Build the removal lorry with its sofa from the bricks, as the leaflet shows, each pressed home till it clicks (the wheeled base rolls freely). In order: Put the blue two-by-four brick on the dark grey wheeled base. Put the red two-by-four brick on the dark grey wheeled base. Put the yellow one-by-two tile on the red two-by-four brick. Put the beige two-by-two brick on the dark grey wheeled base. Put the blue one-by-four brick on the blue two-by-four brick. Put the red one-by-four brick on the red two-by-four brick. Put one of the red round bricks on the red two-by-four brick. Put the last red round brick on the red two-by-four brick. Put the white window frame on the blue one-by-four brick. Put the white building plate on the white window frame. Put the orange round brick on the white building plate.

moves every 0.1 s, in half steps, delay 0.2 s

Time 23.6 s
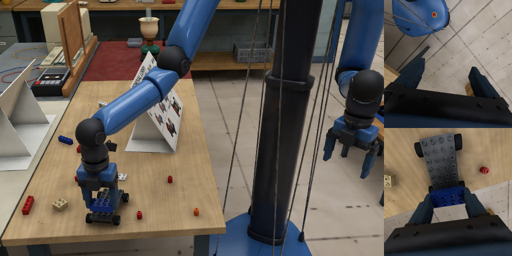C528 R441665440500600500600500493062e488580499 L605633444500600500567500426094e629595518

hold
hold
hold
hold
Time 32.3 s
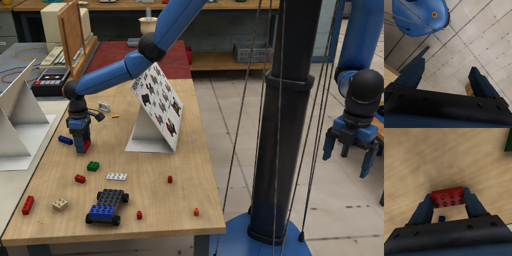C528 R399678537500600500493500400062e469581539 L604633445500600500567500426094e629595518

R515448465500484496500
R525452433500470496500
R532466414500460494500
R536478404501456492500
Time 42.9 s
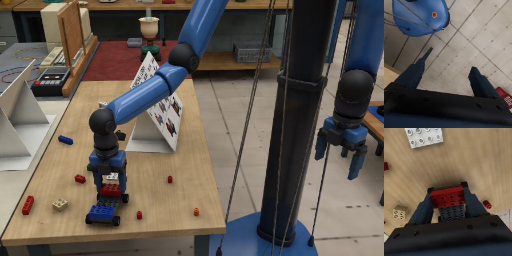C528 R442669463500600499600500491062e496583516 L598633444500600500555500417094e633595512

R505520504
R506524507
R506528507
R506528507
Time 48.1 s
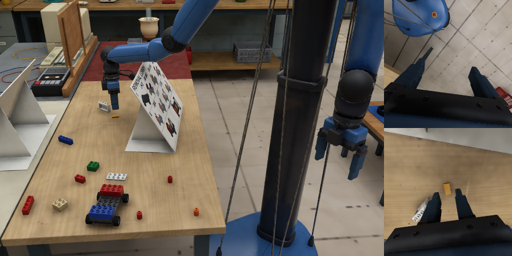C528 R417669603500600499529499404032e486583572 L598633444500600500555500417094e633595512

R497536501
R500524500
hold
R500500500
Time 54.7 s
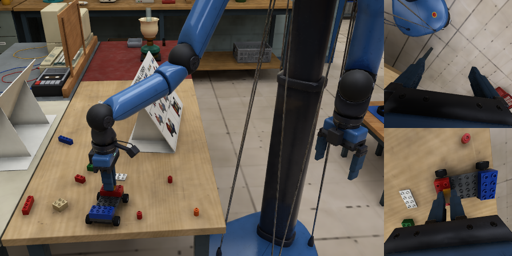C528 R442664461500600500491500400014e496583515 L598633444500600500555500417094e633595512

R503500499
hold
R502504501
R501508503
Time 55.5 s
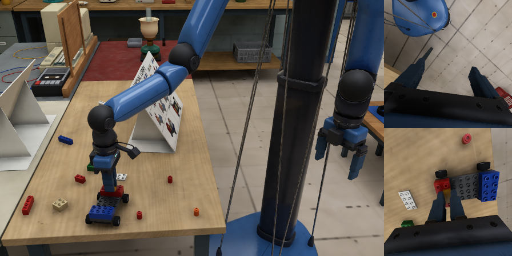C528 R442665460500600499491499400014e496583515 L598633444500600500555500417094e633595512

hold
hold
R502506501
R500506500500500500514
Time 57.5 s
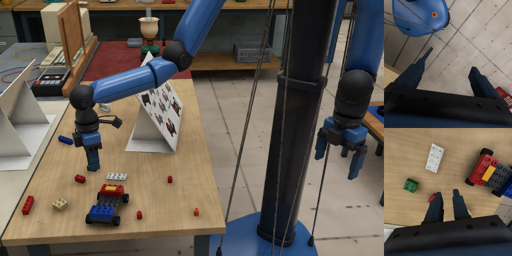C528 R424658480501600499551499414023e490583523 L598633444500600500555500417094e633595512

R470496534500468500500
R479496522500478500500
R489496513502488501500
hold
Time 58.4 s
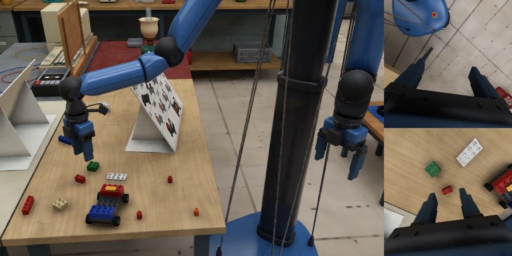C528 R415657490500600500576500435048e484581526 L598633444500600500555500417094e633595512

B521485524
B526482529
B529481532
B528481530
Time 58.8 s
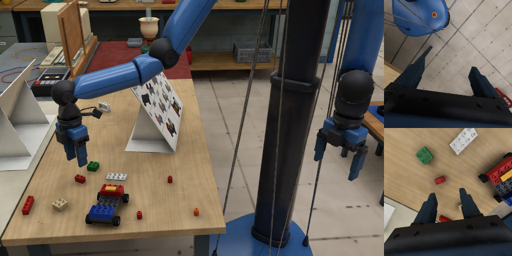C528 R412656481500600499579500439048e479581520 L597632443499600500559500419094e628595512

B523484526
B515490518
hold
hold
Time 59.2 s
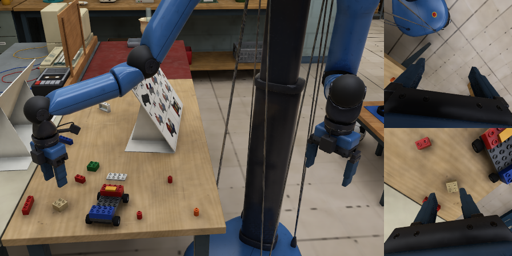C528 R402658457501600500584499446048e468580504 L590633436500600501566500425094e617595510

hold
hold
hold
hold
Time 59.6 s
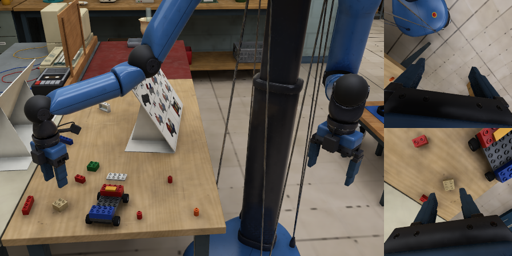C528 R404656456500600499585500447048e467580502 L592633437500600500567500426094e616595509

hold
hold
hold
hold
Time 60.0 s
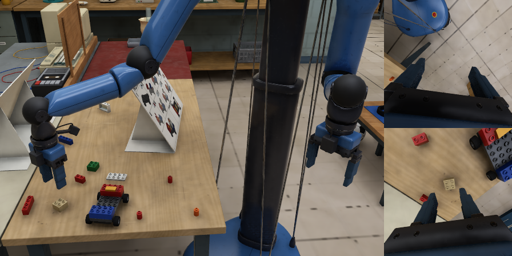C528 R403657456500600500585500447048e467581502 L591633436500600500567500426094e616595509

hold
R498512499e500510500 L498510499e500510500
R498528499e500526500 L498526499e500528500
R498540499e500540500 L498538499e500538500
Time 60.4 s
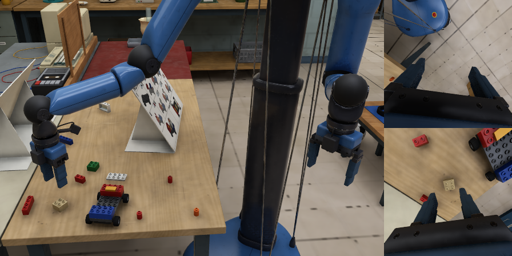C528 R404657456500600499585500447048e467581502 L591633437500600500567500426094e616595509

R500540500e500542500 L500540500e500542500
R502532501e502538501 L502534501e500538500
R502516501e502522501 L502518501e500522500
hold
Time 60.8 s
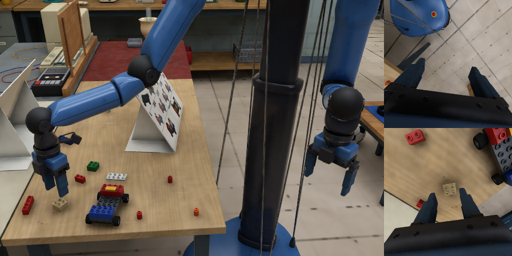C528 R403666456500600500585500447048e467588502 L591641437500600500567500426094e616603510

R500500500 L500500500
hold
hold
R500502500
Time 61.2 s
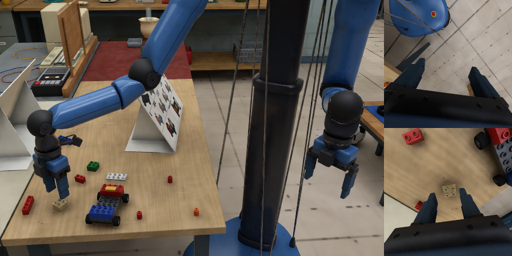C528 R403667456500600500585500447048e467591502 L591643437500600500567500426094e616605509

R501514496
R503528493
R503536493500498500500
R502536494
R503530499
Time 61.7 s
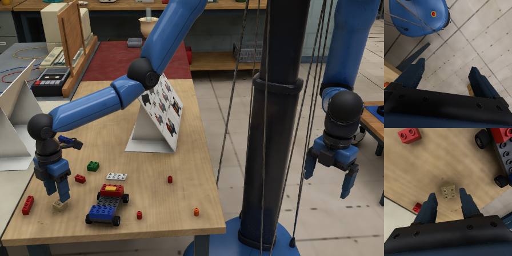C528 R404670455500600500585500447048e466589501 L591643437500600500567500426094e616605509

R500520500
R499510502
hold
hold
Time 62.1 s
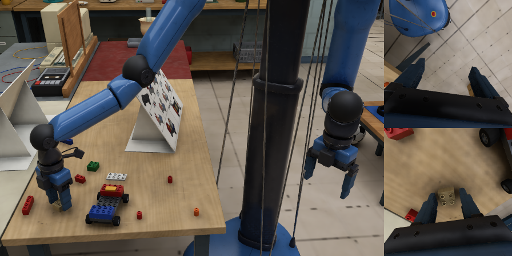C528 R404677455500600500585499448048e463587498 L591643437500600500567500426094e616605509

R500500500500500500460
R500500500500500500460
R500500500500500500460
R500500500500500500460
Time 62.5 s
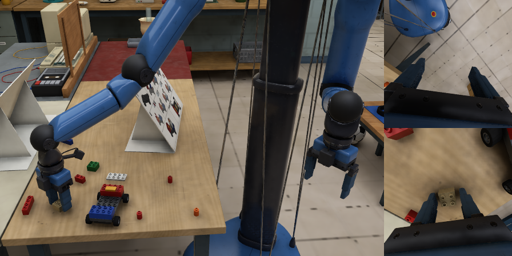C528 R404678455500600500585500448048e463586498 L591643437500600500567500426094e616605509

R500498500500500500469
hold
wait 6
R498500499
hold
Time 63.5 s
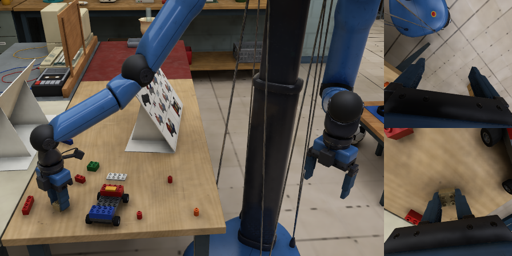C528 R404677455500600500585499448030e463586498 L591643437500600500567500426094e616605509

hold
hold
R503476499
R508452496500498500500
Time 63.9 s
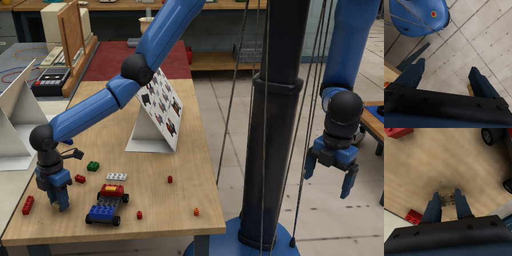C528 R404677455500600500585499448030e462586498 L591643437500600500567500426094e616605509

R532442495500490500500
R560440493500478500500
R584448493503468499500
R597460491503464499500
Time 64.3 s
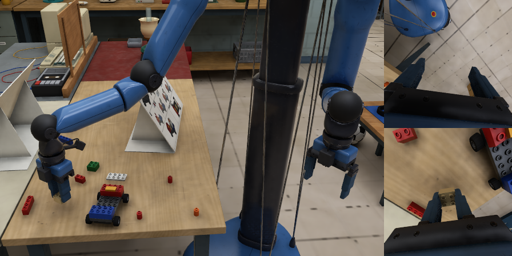C528 R408667454500600499588500452030e468591501 L591643437500600500567500426094e616605509

R600476490501464498500
R597490491499464497500
R584506491498470499500
R566518490500478500500
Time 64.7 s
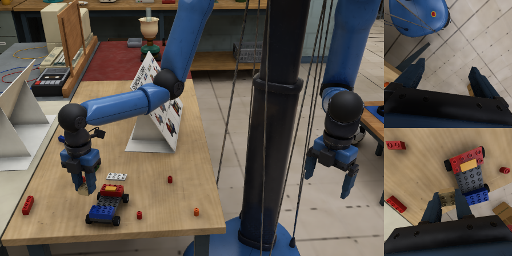C528 R429660452500600500597500477030e484600507 L591643437500600500567500426094e616605509

R536528494
R511530498
R502522501
R500508500498500499500
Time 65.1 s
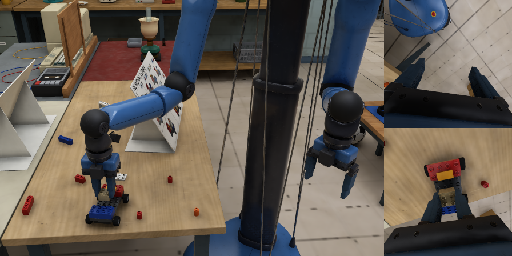C528 R441664450500600500600500490030e492604511 L591643437500600500567500426094e616605509

R500502500
hold
hold
R501504503
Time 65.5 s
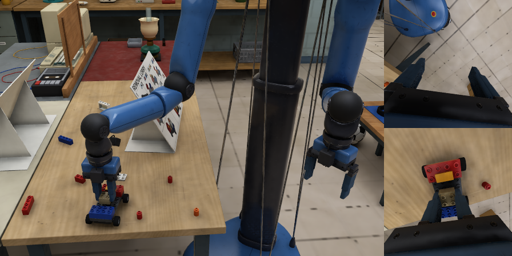C528 R440666450500600499600499490030e492604511 L591643437500600500567500426094e616605509

R502508505
R502510505
R501508503
R500506500
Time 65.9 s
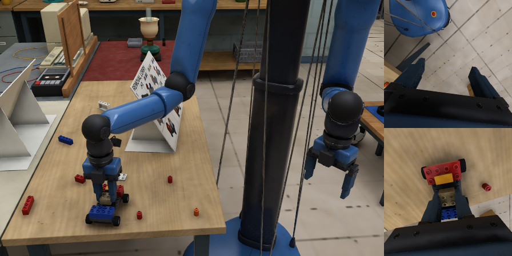C528 R441667451500600499600500490030e492604512 L591643437500600500567500426094e616605509

hold
R501502498
R503502499
hold
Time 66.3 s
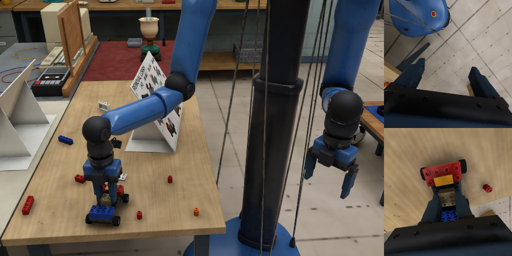C528 R441669451500600499600500490030e492604512 L591643437500600500567500426094e616605509

R504500501
hold
R504500501
R502504501
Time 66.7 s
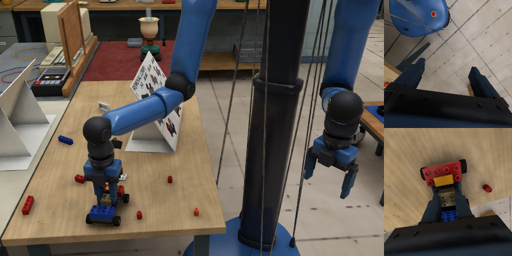C528 R441669451500600499600500490030e493604512 L591643437500600500567500426094e616605509

R500510500
R499514502
R500516504
R501514503
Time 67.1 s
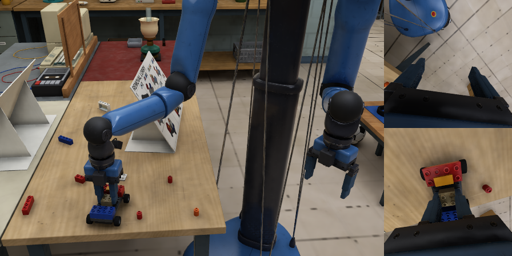C528 R441669451500600499600500490030e493604512 L591643437500600500567500426094e616605509

hold
hold
R501510503
R500506500500498500515
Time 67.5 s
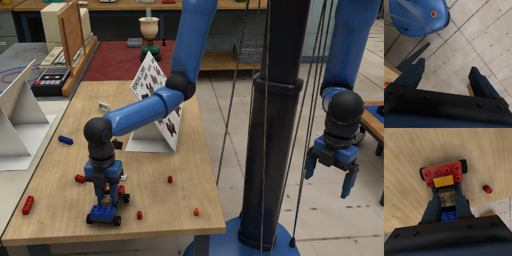C528 R441670451500600499600500490030e493604512 L591643437500600500567500426094e616605509

R500506500500498500509
hold
hold
R498496499500500500500
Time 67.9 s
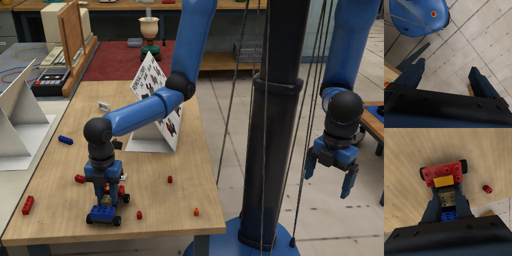C528 R442670451500600499600500491036e493604512 L591643437500600500567500426094e616605509

R497474503
R492452510502502501500
R475456540504508500500
R453472568505514498500
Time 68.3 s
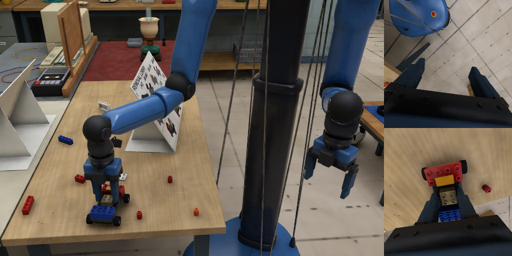C528 R441668451500600499600500491039e493604512 L591643437500600500567500426094e616605509

R441490583507518498500
R438502586509520499500
R437506588509518499500
R437504588507518498540
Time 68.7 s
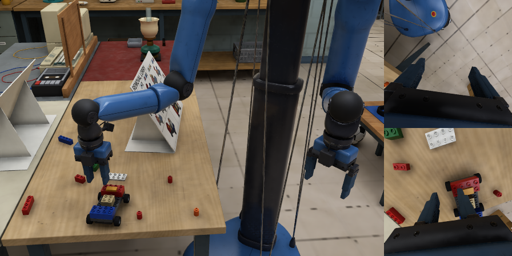C528 R431661466501600504598499479039e491604516 L591643437500600500567500426094e616605509

R436506585507520498500
R433506582509520499500
R431506583510520497500
R430506585507520498500
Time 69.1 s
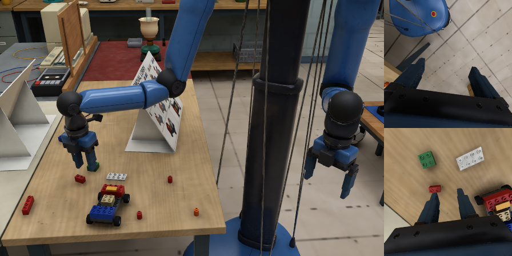C528 R416663485504600509594499465043e485604519 L591643437500600500567500426094e616605509

R430504585505518498500
R431500581504514500500
R431500577502512501500
R431504577502512501500
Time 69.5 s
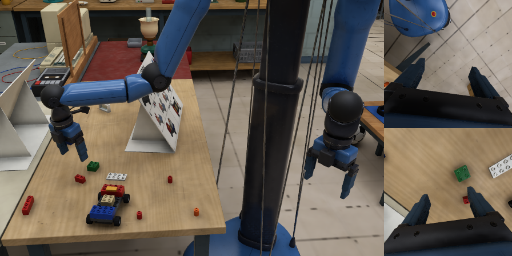C528 R401664504508599512588499452079e474600521 L591643437500600500567500426094e616605509

R436506581499508502500
R443508583496502505500
R454508588492498505500
R466506590489494507500
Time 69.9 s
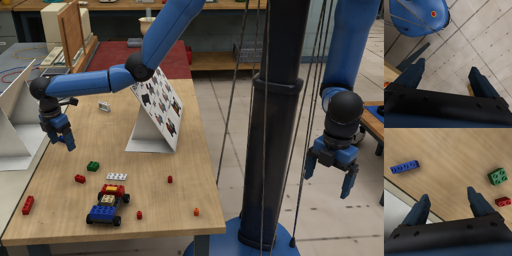C528 R386665522508599511584499446079e460593525 L591643437500600500567500426094e616605509

R479506584490492509500
R488504572490490509500
R492504555491492507500
R492502538494496504500
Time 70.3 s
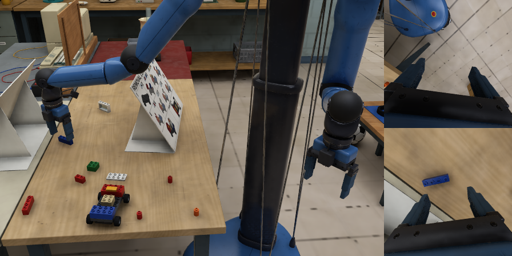C528 R379667541503600504587499450079e455589534 L591643437500600500567500426094e616605509

R495500519497498501500
hold
hold
R500500500
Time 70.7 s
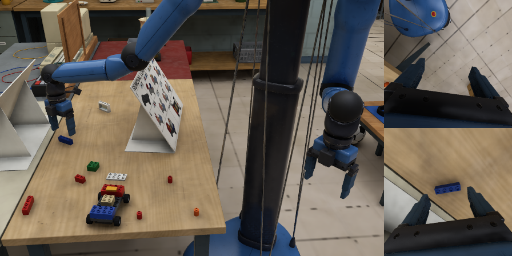C528 R378667548500600499588499453079e455589540 L591643437500600500567500426094e616605509

hold
hold
R502516501
R503532503
R501536503
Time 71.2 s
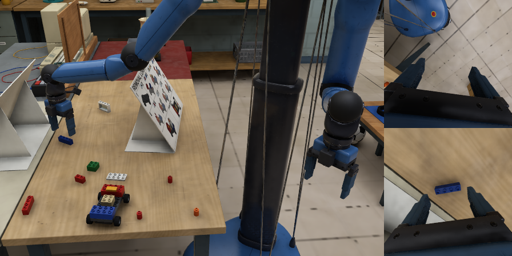C528 R378668548500600500588499453079e454589540 L591643437500600500567500426094e616605509

R497534501
R500528500
R500518500
hold
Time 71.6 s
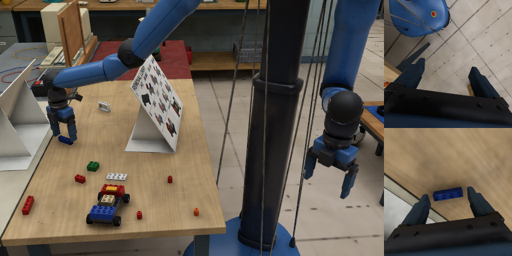C528 R378675548501600500588499453079e451586540 L591643437500600500567500426094e616605509

R500502500
R500500500
R500498500500500500460
R500498500500500500460
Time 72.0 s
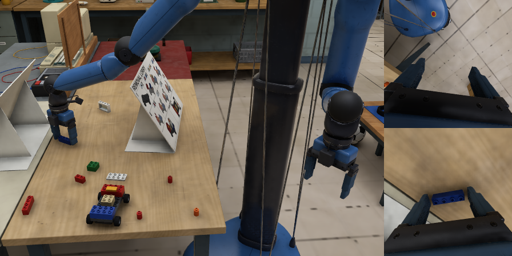C528 R378678548501600500588499453079e449584540 L591643437500600500567500426094e616605509

R500500500500500500460
R500500500500500500460
R500500500500500500490
R500500500500500500490
